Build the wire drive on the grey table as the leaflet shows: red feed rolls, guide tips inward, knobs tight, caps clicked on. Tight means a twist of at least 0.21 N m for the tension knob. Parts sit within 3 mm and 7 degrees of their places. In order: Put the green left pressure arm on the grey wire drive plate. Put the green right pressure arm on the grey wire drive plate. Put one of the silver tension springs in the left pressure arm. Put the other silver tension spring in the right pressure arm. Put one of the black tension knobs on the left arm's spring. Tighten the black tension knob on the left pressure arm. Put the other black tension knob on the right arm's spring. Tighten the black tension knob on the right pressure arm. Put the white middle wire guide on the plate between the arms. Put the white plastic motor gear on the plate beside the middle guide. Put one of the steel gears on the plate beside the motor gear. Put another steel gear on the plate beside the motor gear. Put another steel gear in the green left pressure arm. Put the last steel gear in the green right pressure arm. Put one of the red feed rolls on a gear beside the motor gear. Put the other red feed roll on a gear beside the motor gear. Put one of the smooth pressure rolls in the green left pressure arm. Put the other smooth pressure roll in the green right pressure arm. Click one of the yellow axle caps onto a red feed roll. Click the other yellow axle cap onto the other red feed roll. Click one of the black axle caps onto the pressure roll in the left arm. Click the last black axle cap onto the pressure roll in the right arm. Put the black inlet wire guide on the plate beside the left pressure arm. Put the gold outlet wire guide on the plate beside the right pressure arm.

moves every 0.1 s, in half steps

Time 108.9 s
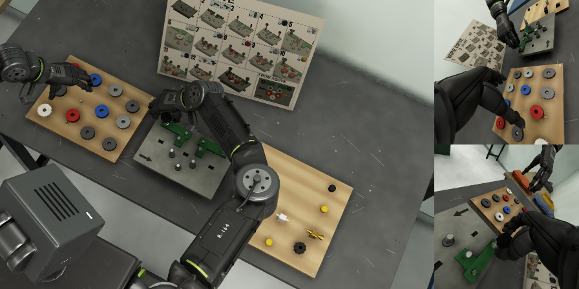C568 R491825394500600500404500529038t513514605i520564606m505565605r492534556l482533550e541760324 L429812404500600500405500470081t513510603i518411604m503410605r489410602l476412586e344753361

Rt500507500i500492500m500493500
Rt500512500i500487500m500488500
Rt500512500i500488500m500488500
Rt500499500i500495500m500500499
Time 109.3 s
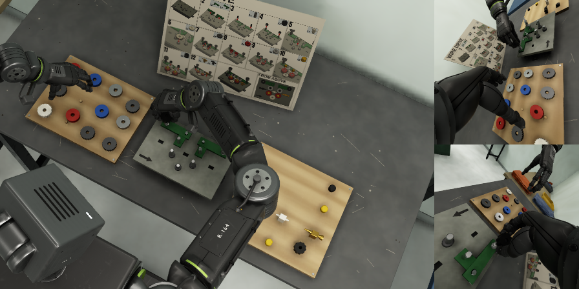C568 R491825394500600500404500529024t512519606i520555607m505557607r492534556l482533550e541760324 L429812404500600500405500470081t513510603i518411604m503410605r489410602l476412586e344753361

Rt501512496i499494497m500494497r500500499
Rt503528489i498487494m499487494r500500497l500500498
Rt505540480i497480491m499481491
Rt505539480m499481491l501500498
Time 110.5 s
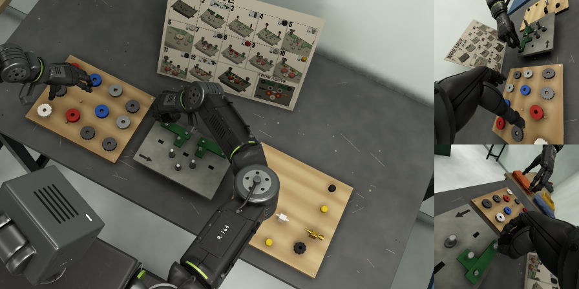C568 R491825393500600499405500530019t511522604i520552605m500556605r492534549l482533544e541760324 L430812403500600500405500470081t513510603i518411604m503410605r489410602l476412586e344753362

R501498504500534500500t507538480i497482492r500501499l500501499
R501498504502544499500
R503498503502548499500
R503498503502550499500e515458493
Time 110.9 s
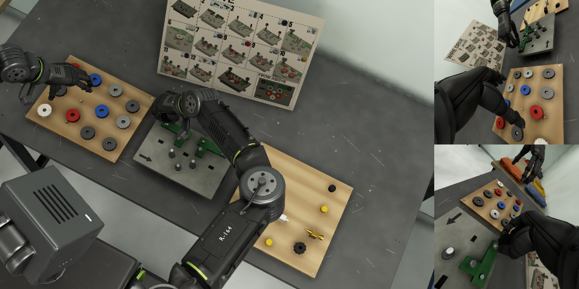C568 R491825393500600499414501551019t510522604i519552605m500557605r492535548l482534543e544757322 L429812403500600500405500470081t513510603i518411604m503410605r489410602l476412586e344753362

R504498505502550499500m504479489r499501499l500501500
R504498505502550499500
R504498505502550499500
R506498505502550499500
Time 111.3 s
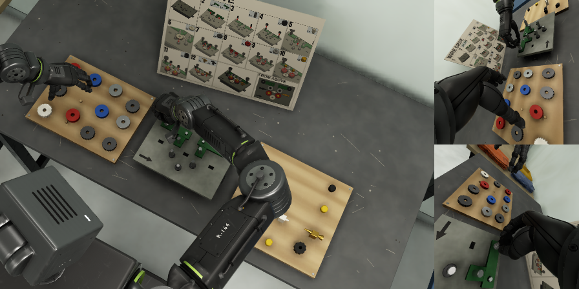C568 R490825393500600499431501572018t511523604i519549604m505558605r491535547l482535543e544749323 L429812403500600500405500470081t513510603i518411604m503410605r489410602l476412586e344753362

R508498506500548500500e476436516
R510496505500538500500i498486494m499479490r500501499e484458509
R513496507500528500500
R513496507502522499500t509537481i499489495m499478490
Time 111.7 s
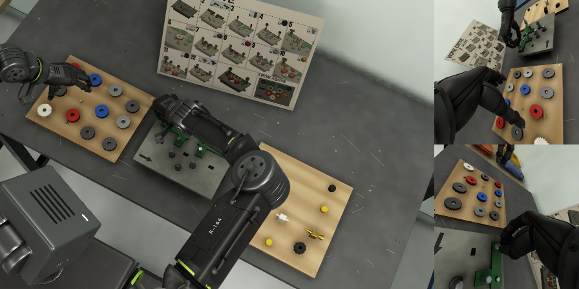C568 R490825393500600499446501584016t509524603i519547604m506558605r491536547l482535543e541741325 L429812404500600500405500469081t513510603i518411604m503410605r489410602l476412586e344753362

R513496507502520499500t508537481i499487493m499479491
R513496507502518499500
R510496505502520499500
R510496505500530500500i495490495m493479490
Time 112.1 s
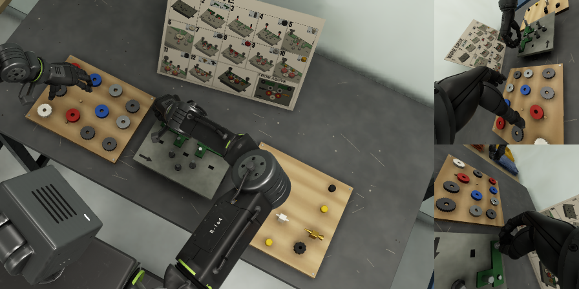C568 R490825393500600499455501589015t509524603i522545603m511558605r491536547l482535543e541740325 L429812404500600500405500470081t513510603i518411604m503410605r489410602l476412586e344753362

R510496505500540500500
R513496507502548499500
R515496508501548497500i498488495
R504500499500490500500
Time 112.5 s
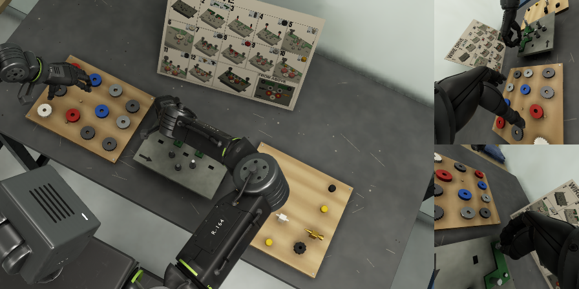C568 R489825394500600499476501597015t506524603i520544603m501559606r491536547l482535543e542744324 L429812404500600500405500469081t513510603i518411604m503410605r489410602l476412586e344753362

hold
hold
hold
hold
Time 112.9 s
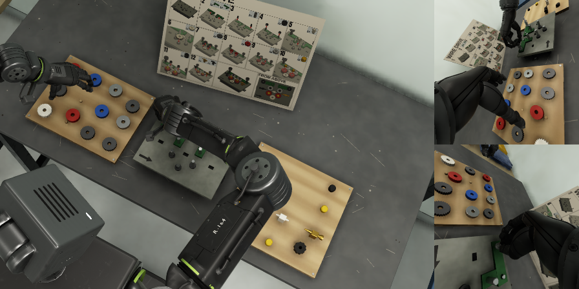C568 R489825393499600499463501593015t508524603i520544603m500559605r491536547l482535543e542743324 L430812404500600500405500470081t513510603i518411604m503410605r489410602l476412586e344753362

R499498498
hold
hold
hold
R501498497500500500500
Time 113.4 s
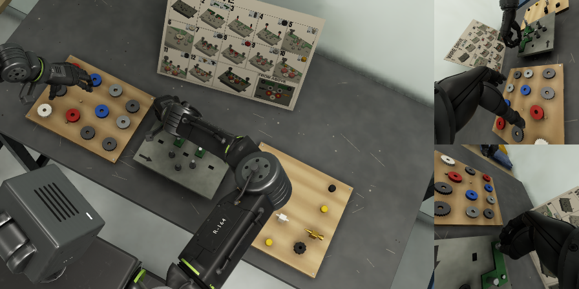C568 R489825393499600499464501593014t507524603i520543603m500559605r491536547l482535543e542743324 L430812404500600500405500470081t513510603i518411604m503410605r489410602l476412586e344753362

Rt508536481m504477489
hold
hold
Ri498493496m506476489
Rt508533485i498494496
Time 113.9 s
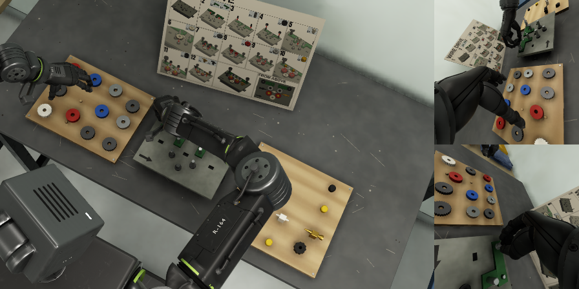C568 R489825393499600499463501593013t507525603i520542602m506559606r491536547l482535543e542743324 L429812404500600500405500470081t513510603i518411604m503410605r489410602l476412586e344753362

Rt503516495i499497498m501489496
Rt500499500i500499500m489501500
Rt500499500i500501500m489501500
Rt501499500m494501500
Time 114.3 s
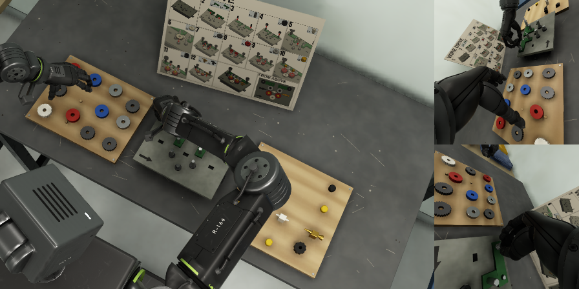C568 R489825393499600499463501593017t505522603i520542602m498561606r491536547l482535543e542743324 L429812404500600500405500469081t513510603i518411604m503410605r489410602l476412586e344753362

Rt501499499i500503500m498501499
R501498497t502497500i501507501m499504500r500500501l500500501
Rt505491501i502520503m503510500r500499503l500498502
Rt505493501i502524503m505508500l501497503
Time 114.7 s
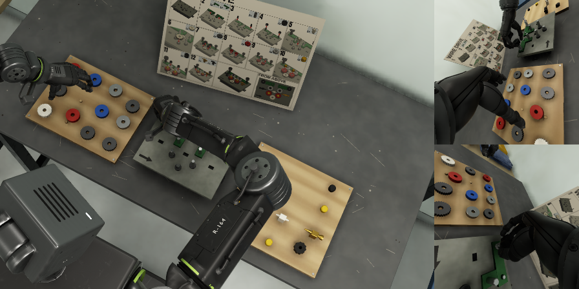C568 R489825393499600499463501593034t509516604i521556604m499568606r491535549l482534544e542743324 L430812404500600500405500470081t513510603i518411604m503410605r489410602l476412586e344753362

Rt504496501i499518502m505503500r500498505l500499503
Ri498505501m504498500r500500503l500500502
Rt502500500i499498500m503496499r500500503l500500502
Rt501500500m502496500
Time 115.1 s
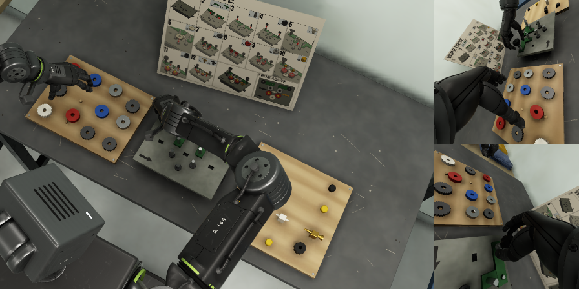C568 R489825393499600499463501593039t512514604i520565605m505567605r491535553l482533547e542743324 L429812404500600500405500470081t513510603i518411604m503410605r489410602l476412586e344753362

Rm501497500r500500502l501500501
Rl501500501
Rl500500501
Rr500499501l500500502
Rt500503500i500496500m500496500r500499501
Rt500509500i500491500m500490500
